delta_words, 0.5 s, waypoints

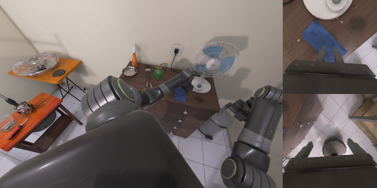R 456 489 217, 0 100 0, 48 0 -88, 110. L 336 594 535, 27 93 26, 43 13 -89, 24. Camera 1468, 0 77 64, 100 0 0

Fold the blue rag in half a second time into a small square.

R right 0 tipaway 0 L left 19 up 9 near 49 cw 30 tipleft 14 open 3
